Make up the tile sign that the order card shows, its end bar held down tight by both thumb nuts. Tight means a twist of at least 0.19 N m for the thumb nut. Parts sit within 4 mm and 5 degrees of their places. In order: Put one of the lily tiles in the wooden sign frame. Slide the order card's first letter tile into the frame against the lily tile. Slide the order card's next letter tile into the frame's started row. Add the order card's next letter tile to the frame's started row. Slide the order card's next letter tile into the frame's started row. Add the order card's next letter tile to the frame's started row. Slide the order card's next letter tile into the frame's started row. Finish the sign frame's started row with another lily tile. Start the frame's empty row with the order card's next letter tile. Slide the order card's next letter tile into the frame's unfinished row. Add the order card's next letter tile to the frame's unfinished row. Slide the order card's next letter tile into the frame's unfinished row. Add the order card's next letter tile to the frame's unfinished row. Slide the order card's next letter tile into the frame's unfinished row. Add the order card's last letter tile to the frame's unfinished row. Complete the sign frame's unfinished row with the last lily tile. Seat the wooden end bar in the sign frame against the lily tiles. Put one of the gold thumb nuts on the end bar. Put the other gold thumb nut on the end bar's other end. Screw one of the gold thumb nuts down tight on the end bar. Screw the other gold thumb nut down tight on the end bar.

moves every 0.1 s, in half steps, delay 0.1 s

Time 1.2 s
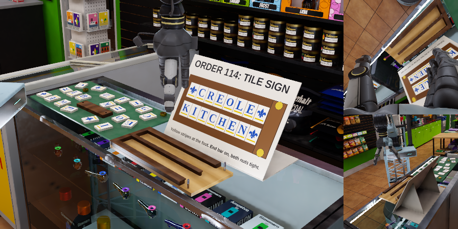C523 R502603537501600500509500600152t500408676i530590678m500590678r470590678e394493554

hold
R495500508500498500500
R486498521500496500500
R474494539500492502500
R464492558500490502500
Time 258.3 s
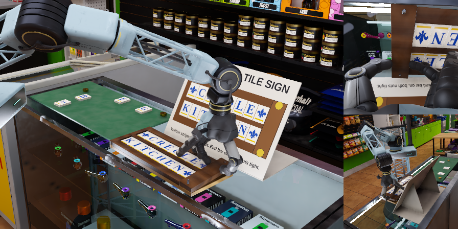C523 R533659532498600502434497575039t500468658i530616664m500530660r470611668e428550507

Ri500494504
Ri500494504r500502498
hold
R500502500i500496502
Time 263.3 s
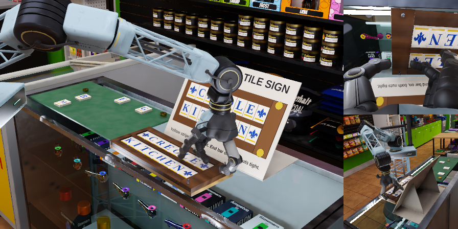C523 R533658532497600504435495576046t500465659i530607670m500534662r470606671e428549507

Rt500498501i500513490r500514489
Ri500509493r500510492
Ri500505495r500508493
R500498500t500502497i500503497m500498497r500504496
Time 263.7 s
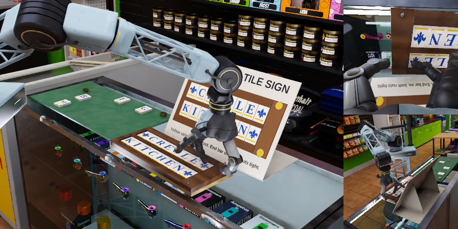C523 R533658532497600504435495576051t500462660i530623659m500537664r470622659e428549507

R500484500t500505497m500495496
R500470500m500495497
R495458510m500496499
R490456521500502500500m500496500
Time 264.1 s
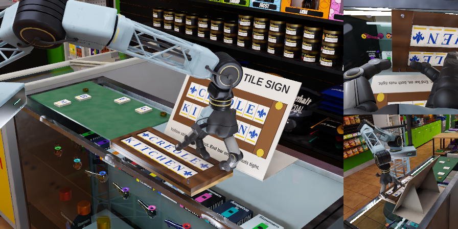C523 R533654532497600504435495576043t500466658i530620662m500532660r470620661e427548507

R479470542500504500500
R469486559500506500500t500503501e487468511
R451498577500510500500t500503500i500504496m500498499r500504497e483462512
R436498586500512500500t500502500i500505495m500499500r500504496
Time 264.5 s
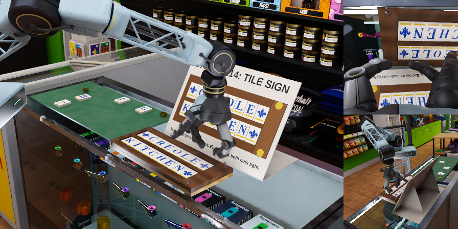C523 R526649544497600504438496578037t500468658i530619662m500529660r470621661e424539510

R421498594500514500500t500501500i500503497r500505496
R413498597500514500500i500506495r500502498
R407498597502514502500
R403498594502514502500i500505496e469444531
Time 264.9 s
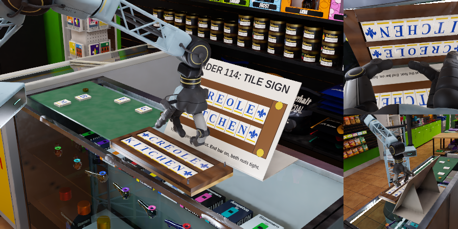C523 R512649560498600503445497584036t500469658i530620661m500528660r470624657e419530515

R405498594502516502500i500503497e470448535
R407498597500516500500e475450542
R414498603500514500500e480454550
R422498608502514502500
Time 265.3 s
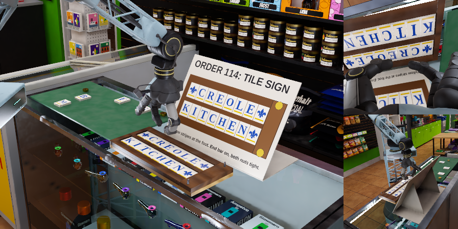C523 R491648583499600503456497590036t500469658i530624657m500528660r470624657e412515526

R435500616502514502500
R451500621502516502500
R474500628500514500500
R496498630500514500500
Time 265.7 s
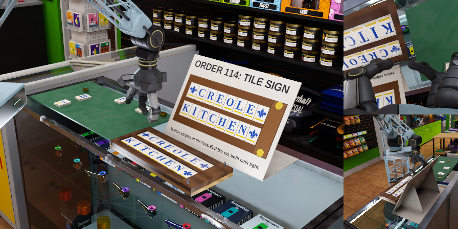C523 R481648604499600503465496594036t500469658i530625657m500528660r470624657e413511536

R520498629502514500500e553520572
R535502620502514500500e559534569
R547512606502512500500
R548524592500512500500
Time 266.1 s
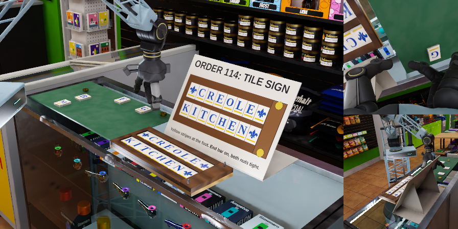C523 R486649629499600503474496597036t500469658i530625657m500528660r470624657e422514552

R543530569500510500500
R535532550500506498500
R523528529
R512522517502502498500
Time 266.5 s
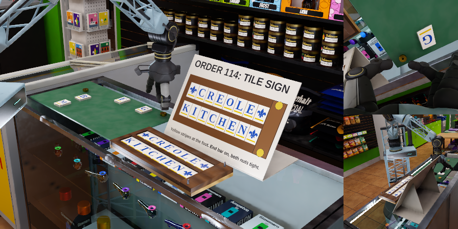C523 R494655642498600503480497598036t500469658i530625657m500528660r470624657e433522563

R507512507
hold
hold
hold
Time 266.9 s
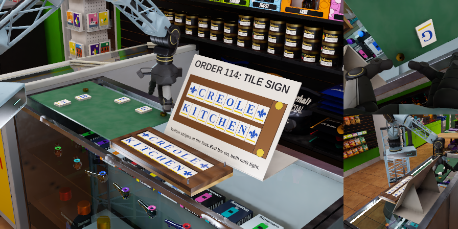C523 R495657644499600504481496598036t500469658i530625657m500528660r470624657e435525565

hold
R496518500
R494534501
R496538502
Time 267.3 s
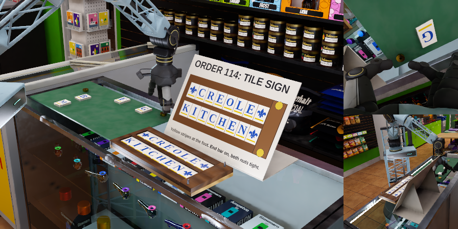C523 R495659644499600504481496598036t500469658i530625657m500528660r470624657e435525565

R500528500498500498500
R500520498
R498516500
R500510502
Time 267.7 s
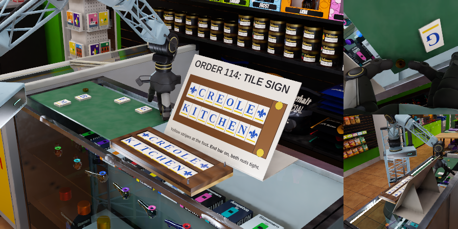C523 R494665644499600503481497598036t500469658i530625657m500528660r470624657e437527567

hold
hold
Rt500502500m500498500
Rt500505500m500495500
hold
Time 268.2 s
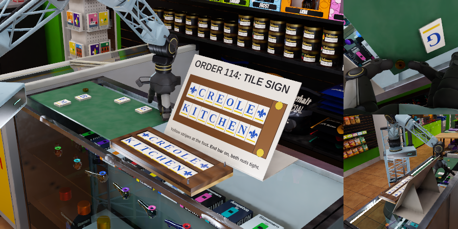C523 R494665644500600503481497598034t500470657i530625657m500527660r470624657e438528568

Rm500495500
Rt500503500m500495500
Rm500495500
Rt500503500m500495500
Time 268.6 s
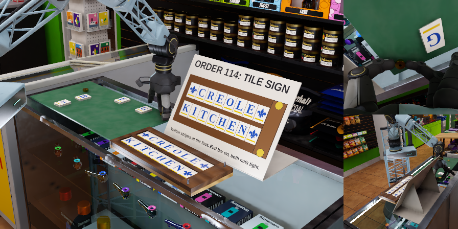C523 R494665644500600503481497598024t500474657i530625657m500521660r470624657e438528568

Rt500504500m500495500
Rt500499500m500499500
Rt500500499i500497503m500498498r500497503
Ri500493506r500493506
Rt500502500i500493506m500496499r500493506
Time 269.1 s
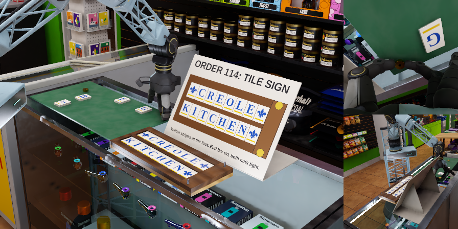C523 R494666644500600503481497598020t500475657i530624658m500518660r470623658e438528568

hold
Ri500495504r500496503
R500492500i500495503r500496503
R500474500e493494487
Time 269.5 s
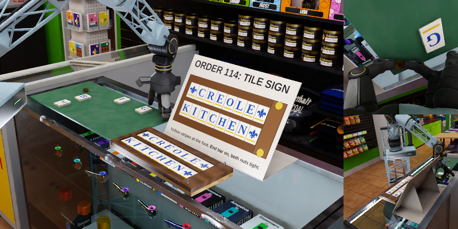C523 R494665644500600503481497598020t500475658i530616664m500518660r470616664e438528568

R497456494i500497502m500497498r500497502e484482480
R494446483i500497502e474470477
R488444464r500497502
R480448446
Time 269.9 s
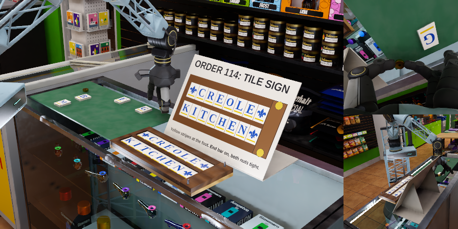C523 R494657642500600503481497598020t500475658i530612667m500518660r470613666e435524565

R475456419
R471466396502496502500
R477476379500492502500
R486486366500486502500e453480412
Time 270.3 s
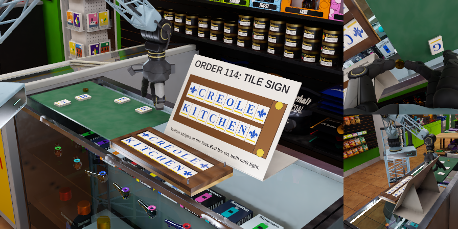C523 R488649625500600504479496598020t500475658i530611668m500518660r470612667e424515555

R503492362500480502500e462496407
R519498359500474502500e474512407
R537500363500470502500
R554500371500466502500
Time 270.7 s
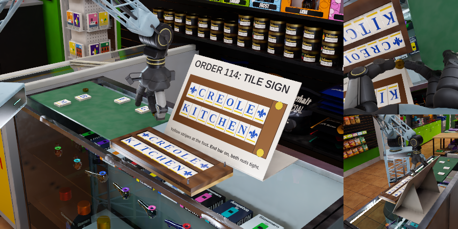C523 R490647597499600504464496593020t500475658i530611668m500518660r470611667e416513537

R569500379498464502500
R581502384498464500500
R590502393498464500500e524564442
R598500398500464500500
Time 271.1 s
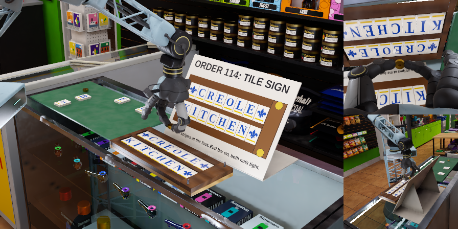C523 R504647573498600503442496581020t500475658i530611668m500518660r470611667e416521521

R605500405500464500500
R606500411498466498500
R601502420498468498500
R594502428498470498500
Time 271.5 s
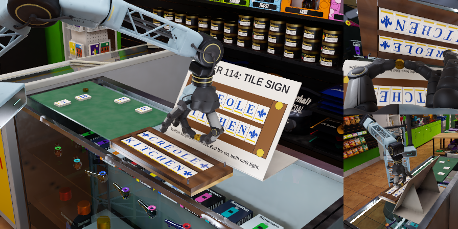C523 R524647553496600503424495564020t500475658i530611668m500518660r470611667e423536513

R579506442498474498500
R561512456498480498500e534552502
R543518472498486498500
R528520483498492498500
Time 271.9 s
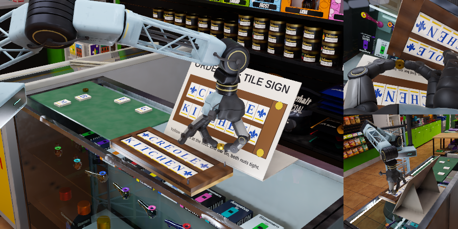C523 R538649541496600503414495550020t500475658i530611668m500518660r470611667e432549512

R515516492
R506506499
hold
hold
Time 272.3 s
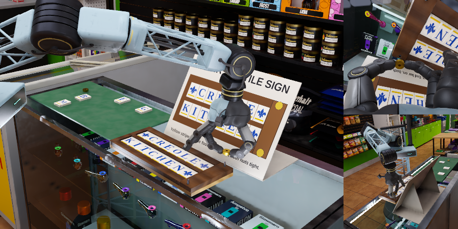C523 R541651539496600502413496548020t500475658i530611668m500518660r470611667e434554512

hold
hold
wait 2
R496508500
R494518499
